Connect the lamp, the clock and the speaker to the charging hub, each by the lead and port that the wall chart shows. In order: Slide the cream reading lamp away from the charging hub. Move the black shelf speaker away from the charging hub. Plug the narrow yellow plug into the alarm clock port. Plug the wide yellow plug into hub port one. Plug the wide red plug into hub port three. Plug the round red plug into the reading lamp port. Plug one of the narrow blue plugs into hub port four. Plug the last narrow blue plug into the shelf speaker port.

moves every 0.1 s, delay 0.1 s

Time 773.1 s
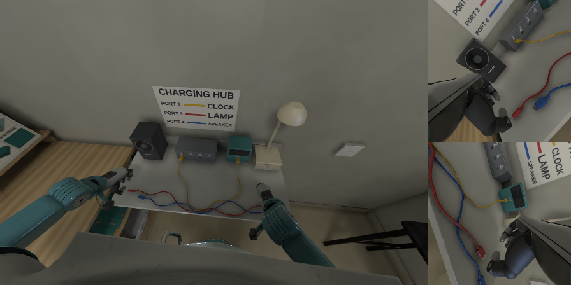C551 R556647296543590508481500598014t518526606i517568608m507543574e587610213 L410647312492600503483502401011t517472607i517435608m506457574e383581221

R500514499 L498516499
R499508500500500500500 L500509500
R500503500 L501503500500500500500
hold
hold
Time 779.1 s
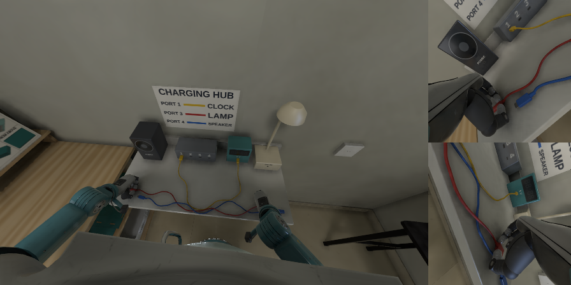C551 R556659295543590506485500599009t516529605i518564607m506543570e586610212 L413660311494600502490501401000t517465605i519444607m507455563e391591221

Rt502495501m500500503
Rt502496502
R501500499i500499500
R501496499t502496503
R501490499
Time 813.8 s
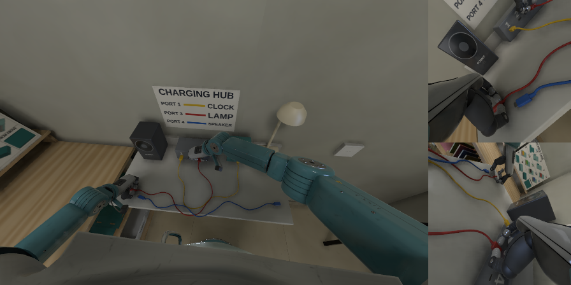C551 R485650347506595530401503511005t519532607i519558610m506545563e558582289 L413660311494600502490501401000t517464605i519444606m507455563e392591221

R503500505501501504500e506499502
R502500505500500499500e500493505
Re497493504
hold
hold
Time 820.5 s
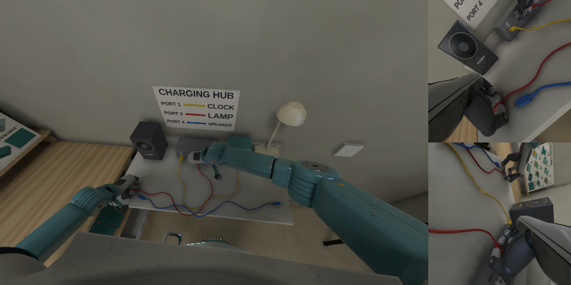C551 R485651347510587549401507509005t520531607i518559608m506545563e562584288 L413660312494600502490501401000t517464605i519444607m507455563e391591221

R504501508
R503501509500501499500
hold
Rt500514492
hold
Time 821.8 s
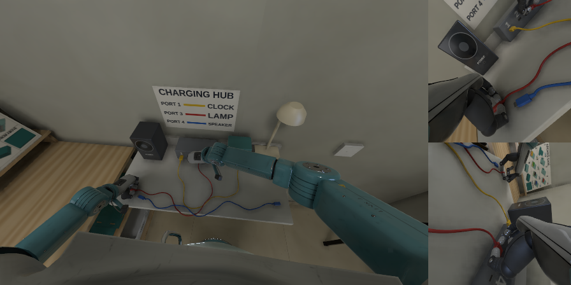C551 R485651347507587550400503509005t520531607i518559608m506545563e563584287 L413660312494600502490501401000t517464605i519444607m507455563e391591221

R503501506500501497500
R503501506500501491500
R503501506500501497500
R503501505500501505500
R504501506
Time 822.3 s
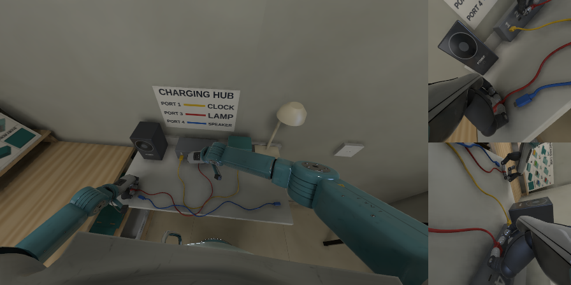C551 R485651347509586550401504509005t521531607i518559608m506545563e562584287 L413660311494600502489501401000t517464605i519444607m507455563e392591221

R503501506500500499500
hold
R503501506500501498500
hold
hold
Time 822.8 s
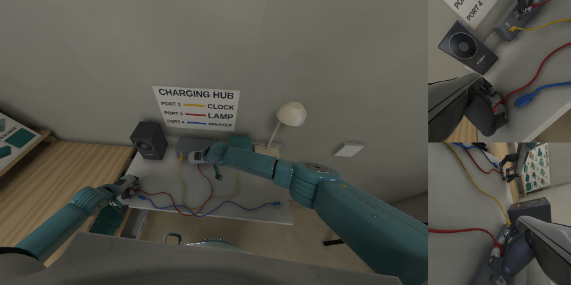C551 R485651347506587549400502509005t520532607i518559608m506545563e563584287 L413660311494600502490501401000t517464605i519444607m507455563e391591221

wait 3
R503501504
R502501503t498511495i502487493
R502501501t499504498i501495498
R501500500t500499500i500501500
R501501500t501498500
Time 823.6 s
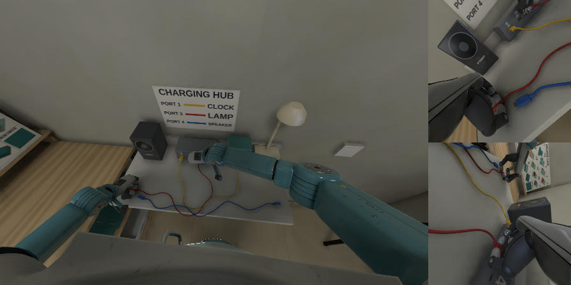C551 R485651346507587550400503509005t520532607i518559609m506545563e563585287 L413660311494600502490501401000t517464605i519444606m507455563e391591221

Rt501497500i500502500
R499502499500500501500t500497500i500502500
R498503498500500503500t497504499i500499499m500499512
Rt497506499
Ri500499499 Lt502496498
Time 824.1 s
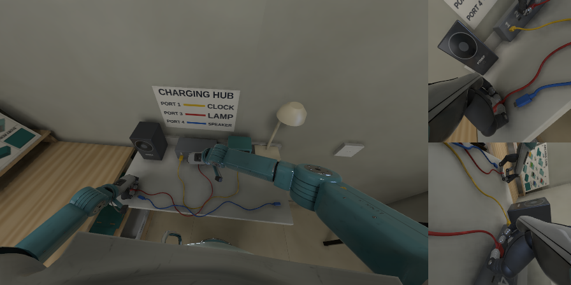C551 R485652346505587550400500510007t519530607i518561608m507543569e563585286 L413660311494600502490501401000t517464605i519444606m507455563e391591221

Rt500504498i501495498m500500502
Rt500509495i502490494m500500497
Rt501514493i503486492
Rt501514493m500500497
Rt501515492i503486492m500500497
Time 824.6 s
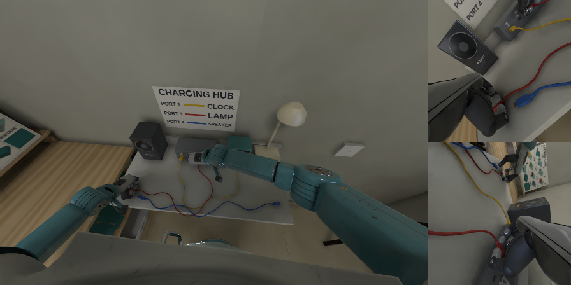C551 R485652346505587550400500510005t519532606i519559608m507543571e564586286 L413660311493600502490501401000t518465605i519444606m507455563e391591221

Rm500500497
Rm500500497
R499500501m500500497
R500500502
R500500503m500500497
R501499505
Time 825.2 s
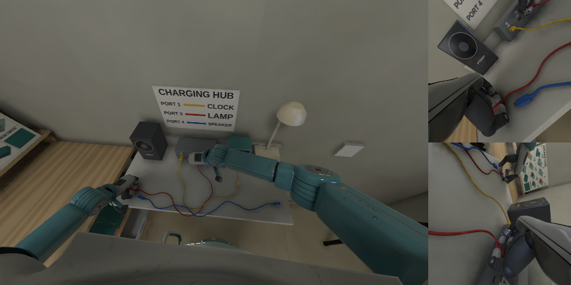C551 R484652346505587549400500510005t518532607i518559608m507543566e564586286 L413660311493600502489501401000t518465605i519444606m507455563e391591221

R502499506
R502499506m500501498
R502499506
R501499506501500503500
R501499506501500505500
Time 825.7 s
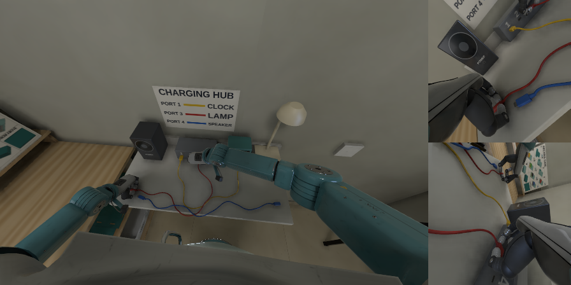C551 R485652346505587549400500509005t520532606i518560608m507544563e564585286 L413660311494600502489501401000t518465605i519444606m507455563e391591221

R501500507500501498500
R502500507500501491500
R502500508501500497500
R502499508501500506500
R502499507501501505500
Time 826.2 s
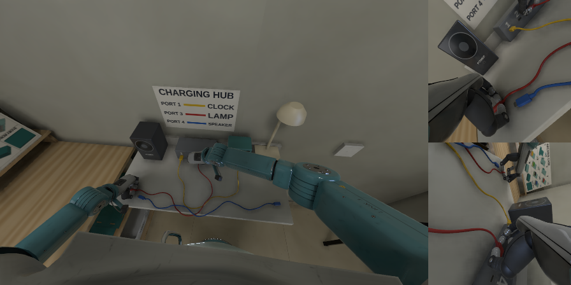C551 R485652347506587550400502509005t521532606i519559608m507544563e563585287 L413660312494600502489501401000t518465605i519444606m507455563e392591221

R502499507500501499500
R501499507500501497500
hold
R502499507
hold
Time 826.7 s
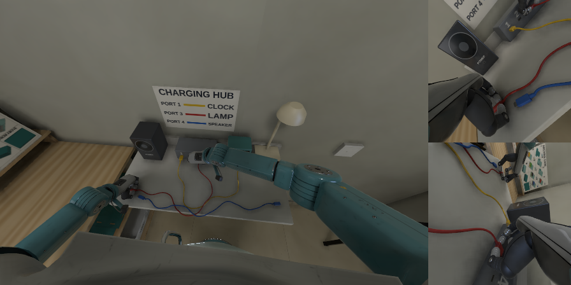C551 R485652347505587550400500510005t521532606i519559608m507544563e563585286 L413660312493600502490501401000t518465605i519444606m507455563e391591221

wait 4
R501499505
R500499503t498511494i502489494
R500499502t499504498i500496498
R499500501t500499500i500501500
R499500500t500498500
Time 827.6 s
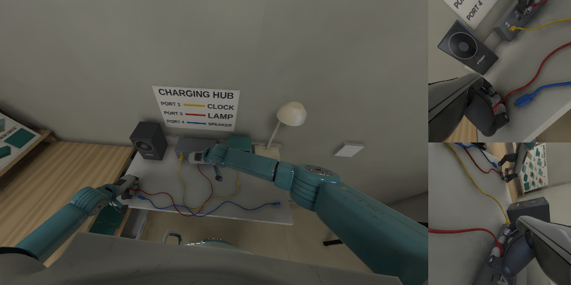C551 R485651346505586550400500510005t521532606i518560608m507544563e563586286 L413660311493600502490501401000t518465605i519444606m507455563e391591221

Rt500497500i500502500
R500498500t500497500i500503500
R500494499 Lt500496499i501504499
R500490497t500497500i500503500
R500487495t498498500i499504500m500499504e509495504
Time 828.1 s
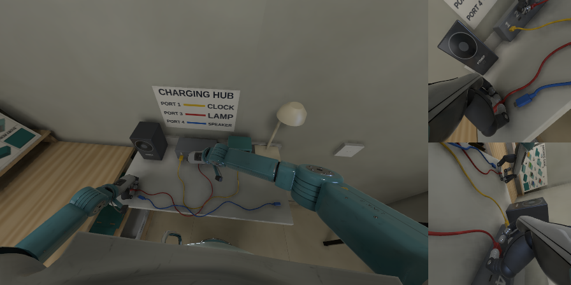C551 R485650346505586550401500510011t521528607i518563608m507544563e564586286 L413660311494600502489501401000t518465605i519444606m507455563e391591221

R500483490t497499500i499504500m500500506e512495503
R500481486m500500507e513498501
R500487490t498500500m500500506e508500500
Rm500500505e503500500
R499500500
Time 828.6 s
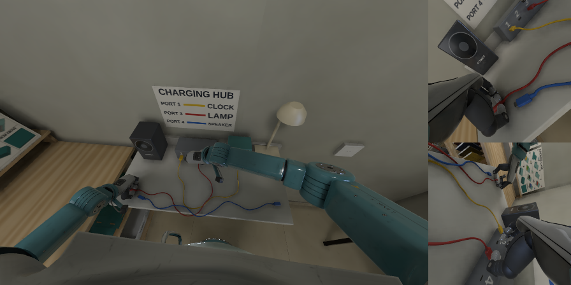C551 R485642341505586550401500510014t518526607i517567608m507544571e570584286 L413660311493600502490501401000t518465605i519444606m507455563e391591221

Rm500500502
hold
hold
R505496489 Lt500494498i500506498
R511492477 Lt501489495i501510495m500500501
R518489463 L499502498t501486494i502512494
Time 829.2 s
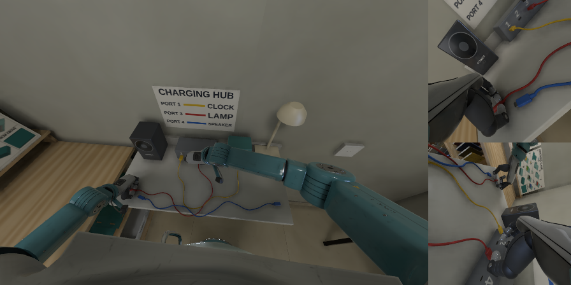C551 R485641339505586550401500510014t518526607i517567608m507544574e571585286 L413660311494600502490501401000t518465605i519444606m507455563e391591221

R524487453 L499499498m500500499
R530487449 L500492498i503513493m500500499
R536489452 L504484499500501500500i503514491
R544491460498500499500 L514481501501509499500
R551493470 L526482503501518498500
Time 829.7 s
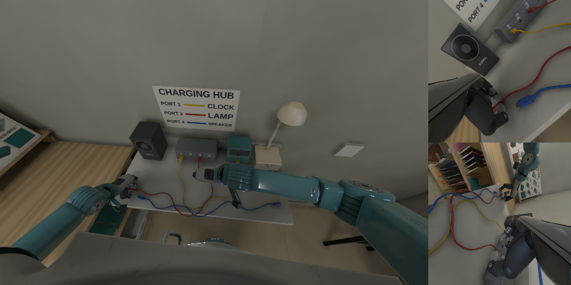C551 R499635316505586550401500510014t518526607i517567608m507544574e591589275 L414657311493600501489501401000t517463606i519444608m507455563e390589220

R555497478497500500500 L535485505502524497500
R556501483497500500500 L541487506502528496500
R558502485497500500500 L542489505502529496500
R559503485 L541490505502529496500
R559503484498500500500 L541491504502529496500
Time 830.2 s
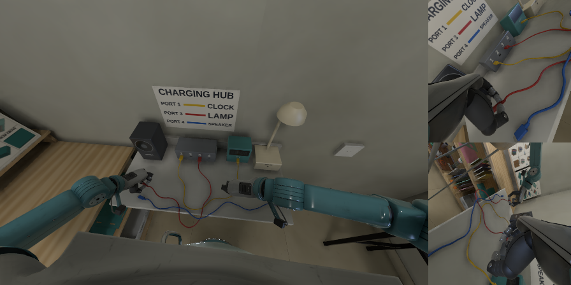C551 R527633304505588547400500510014t518526607i517567608m507544574e617580260 L432649313500600506449505414000t517463606i519444608m507455563e380581233

R558504482497500500500 L539490504502529496500
R558503481497500500500 L532491503502524496500
R558501481498500500500 L523493503502517497500
R553501482498500500500 L513496501501509498500
R547501484498500500500
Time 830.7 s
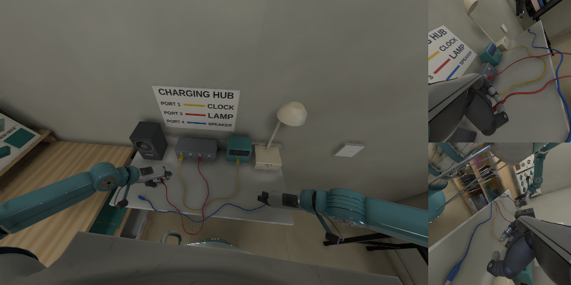C551 R558635294504590543400500510014t518526607i517567608m507544574e635559238 L450645315508599508417511445000t517463606i519444608m507455563e379577250

R542501486498500500500 L501500500500501499500
R535501488 L500500501
R525500491499500500500
R513500496
hold
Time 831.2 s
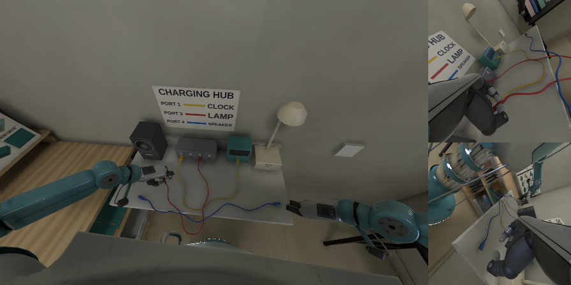C551 R578635287504591541401500510014t518526607i517567608m507544574e638546225 L451644315510599508416513448000t517463606i519444608m507455563e379577251

hold
hold
hold
Lt502488494i503515489
R500501499
hold
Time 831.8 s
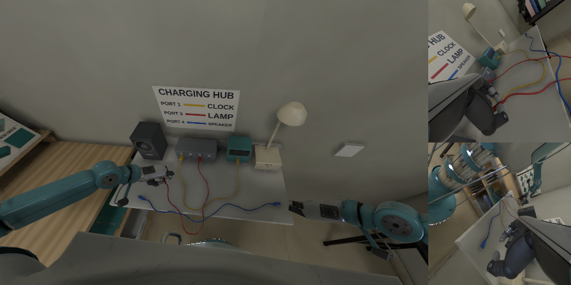C551 R579635287504591541400500510014t518526607i517567608m507544574e638546225 L451644315510599508416513448000t517463606i519444608m507455563e379577251

hold
hold
B501498500
B507488502
B514476505
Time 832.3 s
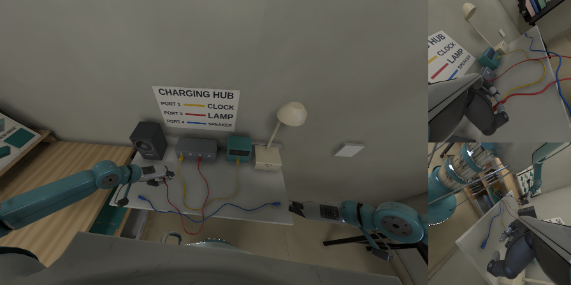C551 R580635286504591541400500510014t518526607i517567608m507544574e639546225 L452644315510599508416513448000t518463606i520444608m507455563e379577251

B519468506
B519469505
B512480503
L497500499
hold
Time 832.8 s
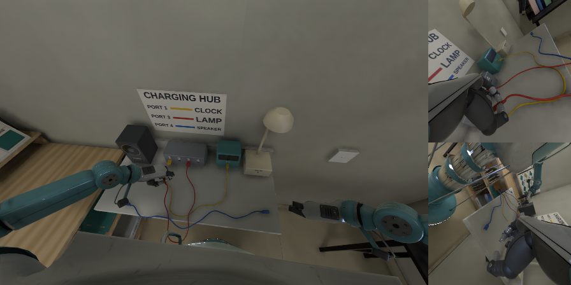C551 R579636286504591541400500510014t518526607i517567608m507544574e637546224 L451644315509599508416512448000t518463606i520444608m507455563e377577250

hold
hold
hold
hold
hold
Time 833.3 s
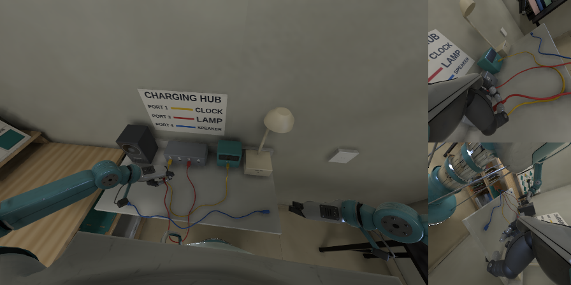C551 R579635286504591541400500510014t518526607i517567608m507544574e638546224 L451644315510599508416513448000t518463606i520444608m507455563e378577251

L505501506499506499500
L511501513498512498500
L520501521497519497500
L528501524496524496500
L536501520496524495500
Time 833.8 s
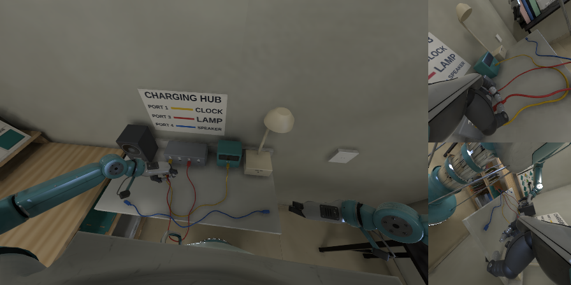C551 R580635286504591541400500510014t518526607i517567608m507544574e638546225 L456645320513599504409514461000t518463606i520444608m507455563e383581258

L540502513497520496500
L543502506498514498500t502489495i502515488
L544501500499510499500
L544501497499509499500
L543501496499508498500
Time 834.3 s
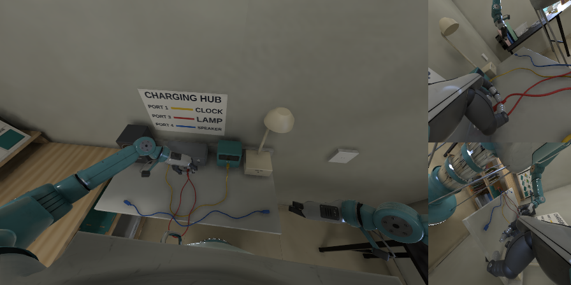C551 R580635286504591541400500510014t518526607i517567608m507544574e638546225 L477645325519598493402518492000t518463606i520444608m507455563e401591274

L543501495499508498500
L543502494499508499500
L536501495499507499500
L525501496499505499500
L513500498
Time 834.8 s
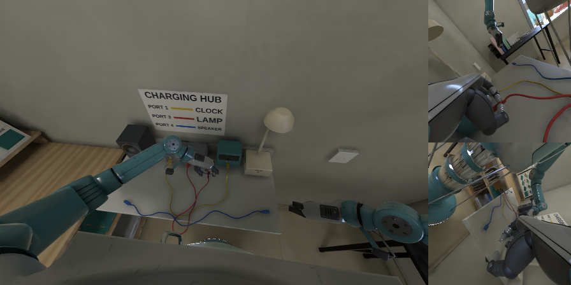C551 R579635286504591541400500510014t518526607i517567608m507544574e638546225 L499646322520597488402520506000t518463606i520444608m507455563e417596282

hold
hold
hold
hold
hold
L508500499
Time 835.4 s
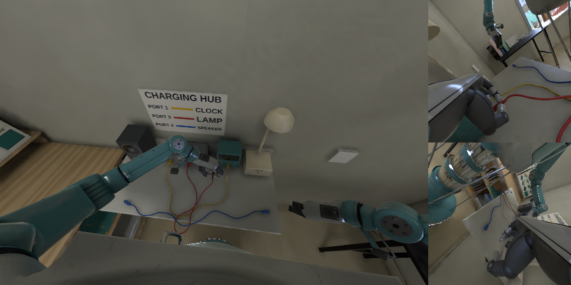C551 R579635286504591541400500510014t518526607i517567608m507544574e638546225 L502646322520597487403521508000t518463606i520444608m507455563e420596283

L518500498
L530500496500501500500
L539501494
L543500494
L544499495
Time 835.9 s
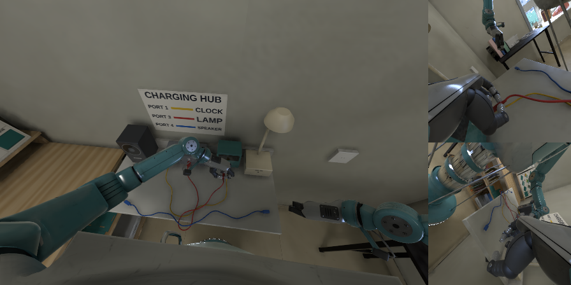C551 R579635286504591541400500510014t518526607i517567608m507544574e638546225 L516646320520597487403521509000t518463606i520444608m507455563e428597285

L544500495500501500500
L544501494
L542502494
L539504495
L534507496
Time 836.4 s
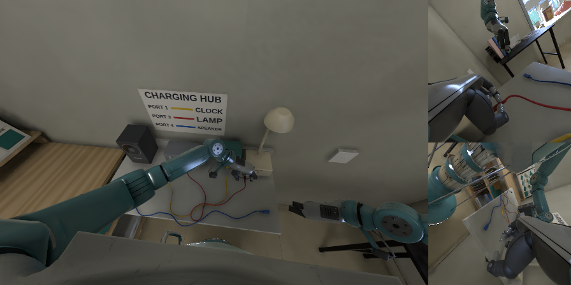C551 R580635286504591541400500510014t518526607i517567608m507544574e638546225 L539647317520597486403521510000t518463606i520444608m507455563e447597288

L529510498e529491503
L523511502e525488507
L517509506e522487507
L510506507e515490505
L504502507e508493504
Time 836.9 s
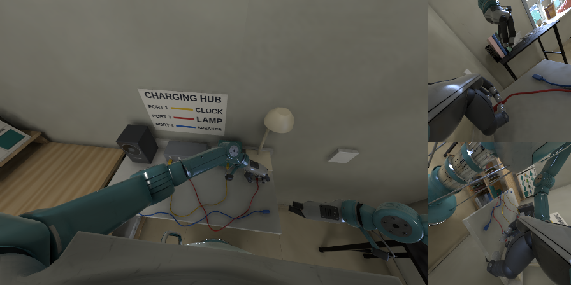C551 R579635286504591541400500510014t518526607i517567608m507544574e638546225 L552652318519597486403521510000t518464606i520445608m507455563e463592290

Le503496503
L499500501
hold
hold
hold
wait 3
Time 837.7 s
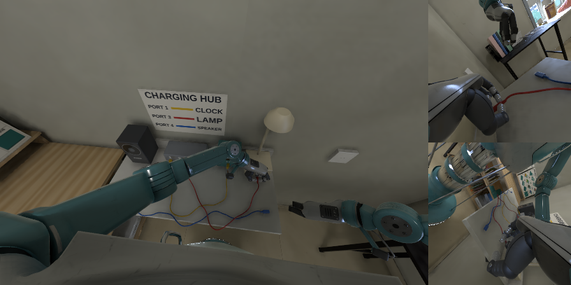C551 R579635286504591541400500510014t518526607i517567608m507544574e638546225 L552652319520597487403521510000t518464606i520445608m507455563e465590291

L502500501
L503500502
L503500503501499500500e502496503
L502500503e500496504
L501500502e500497503
hold
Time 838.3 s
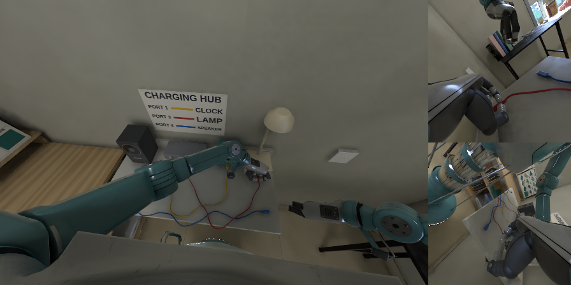C551 R579635286504591541400500510014t518526607i517567608m507544574e638546225 L553652320520597488403521509000t518464606i520445608m507455563e466589292

hold
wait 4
L500499501
L500498501500501500500
L501499502e502495504
L501500502e503494504
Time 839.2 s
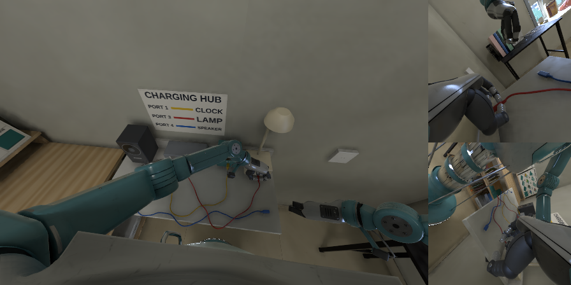C551 R580635286504591541400500510014t518526607i517567608m507544574e638546225 L553652321520597488403521510000t518464606i520445608m507455563e466588292

L502500503e504495503
L502499502e504496502
L501500502e503496502
L500500503e503496502
L500500503e503496502
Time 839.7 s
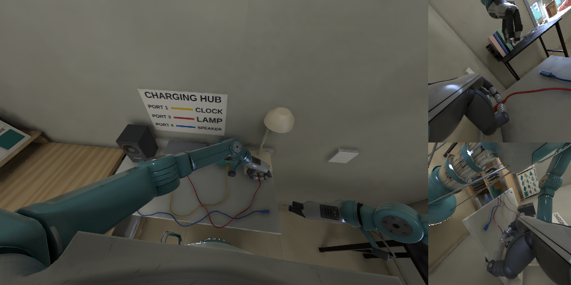C551 R579635286504591541400500510014t518526607i517567608m507544574e638546225 L554652322520597487403521510000t518464606i520445607m507455563e468586294

L500499504e502496502
L499499505e502496502
L499500505e502496502
L499500506e503496502
L499500506e504496502
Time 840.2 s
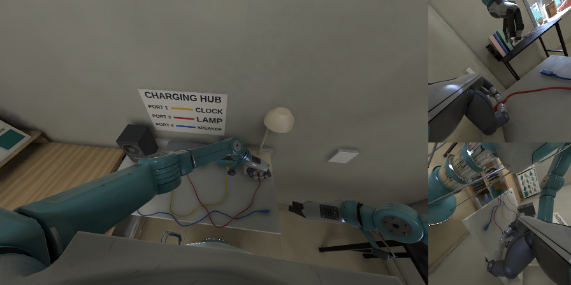C551 R579635287504591541400500510014t518526607i517567608m507544574e638546225 L554652323520597487403521510000t519464606i520445607m507455563e469584295

L499499507e503495502
L498499508e503495502
L498499509
L499500509
hold
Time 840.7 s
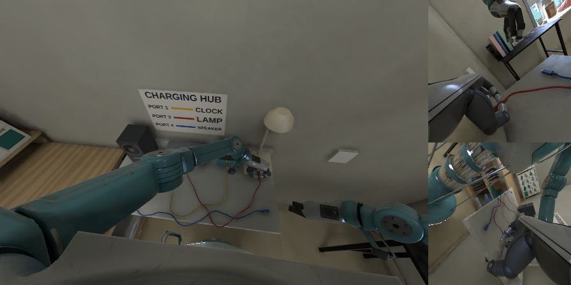C551 R579635287504591541400500510014t518526607i517567608m507544574e638546225 L554652324520597487403521511000t520464606i520445607m506455563e471582296

L498499508
hold
hold
Lt499488496i503515488
hold
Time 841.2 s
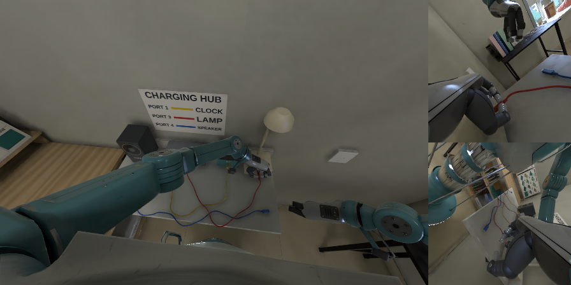C551 R580635287504591541400500510014t518526607i517567608m507544574e638546225 L554652324520597487403521511000t520464606i520445607m506455562e472582296

hold
hold
Lt498488494
hold
hold
L497500508
L496500508
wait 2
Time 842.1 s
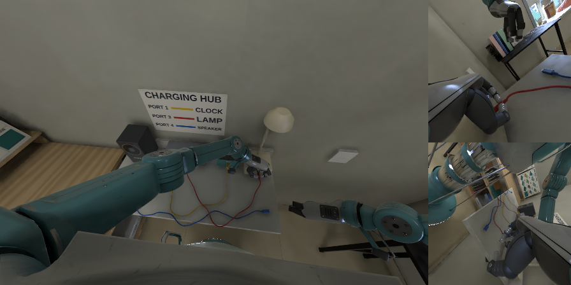C551 R579635287504591541400500510014t518526607i517567608m507544574e638546225 L554652324520597487403521511000t520464607i519445608m506455562e471582296

L496500508
hold
L497501508
L497501509
L497500509
L497499509t497489494i504515487
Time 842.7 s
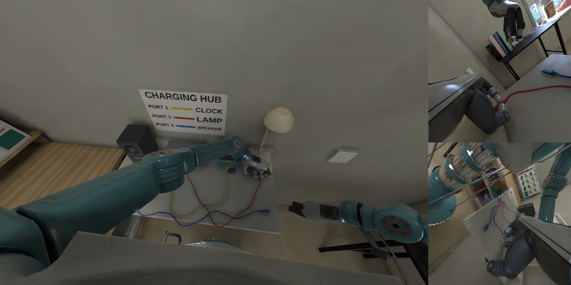C551 R580635287504591541400500510014t518526607i517567608m507544574e638546225 L554652324520597487403521512000t520464607i519445608m506455562e472582296

hold
Lt500486491i503513492
hold
hold
hold
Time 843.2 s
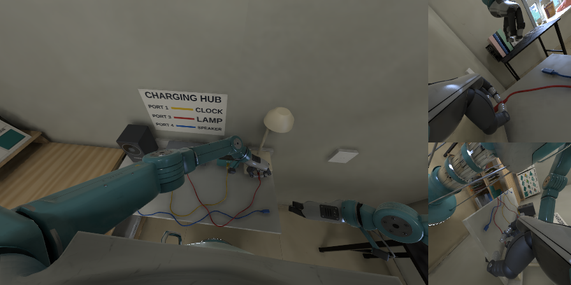C551 R579635287504591541400500510014t518526607i517567608m507544574e638546225 L554652324520597488403521512000t520463607i519445608m506455562e472582296

hold
hold
L497500507
L497500505t499489494i502510494
L497500503t500496498i501504498
L498499502t500501500i500499500
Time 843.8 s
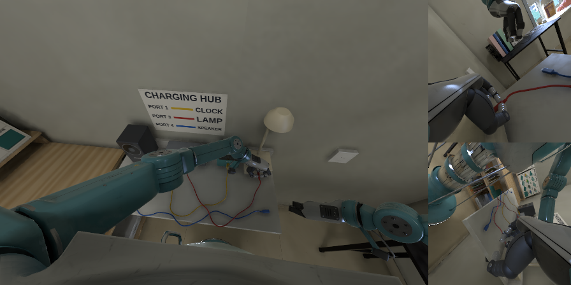C551 R579635287504591541400500510014t518526607i517567608m507544574e638546225 L554652324520597488403521511000t520463607i519444608m506455563e471582296

L498500502t500502500
L498500502500499500500t500502500i500498500
L498500502504498501500t500503501i499498500
L499501502509498502500t500504500i499496500
L499500501512498503500t500503500
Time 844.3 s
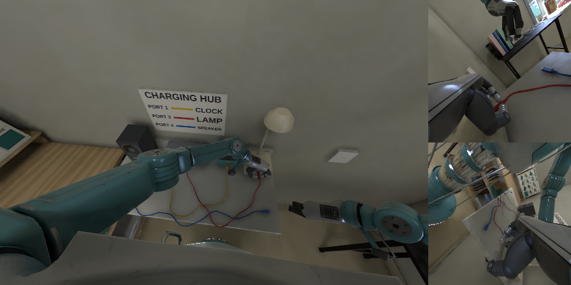C551 R579635287504591541400500510014t518526607i517567608m507544574e638546225 L554652324519598493402519511003t520466607i518442608m506455563e468583296

L499500500512498503500t500501499
L500500499512499502500
L501500498512499502500m500501499e492498504
L501500498512499502500i500499499m500501501e493501501
L501500498512499503500t499500500m500501505e494504498
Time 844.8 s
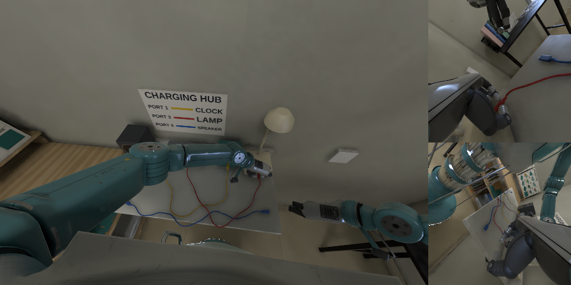C551 R579635286504591541400500510014t518526607i517567608m507544574e638546225 L554652325514598515401512512006t520468606i518439608m506455562e462581300

L500500498513499503500t498500500m500500507
L501500498513498502500m500499507
L501500499513499502500m500500506
L501500499512499503500t499500500m500500502
L501501499513499503500m500500502
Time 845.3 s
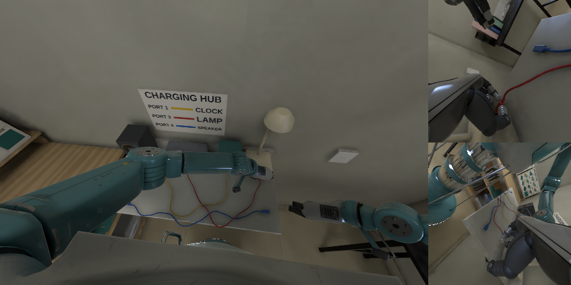C551 R579635286504591541400500510014t518526607i517567608m507544574e638546225 L554651325509592537401505512006t518468606i518438607m506456571e459584298

L501501500512499502500m500500502
L501500500508499501500
hold
Lm500500501
Lt500497500i500502500
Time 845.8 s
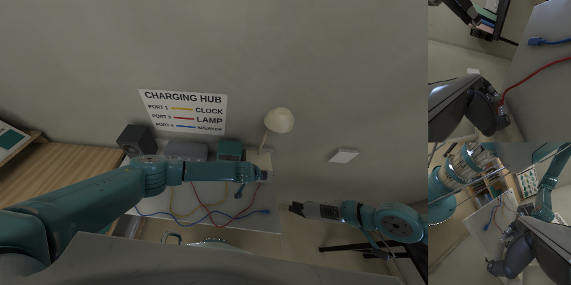C551 R579635286504591541400500510014t518526607i517567608m507544574e638546225 L554651325506587550401500511006t518468606i518438607m507456573e460588295

Lt500495500i501505500
hold
Lt500502500i501505500
Li500505501
Lt500499498i500502499
Lt501491496i501506496m500500497
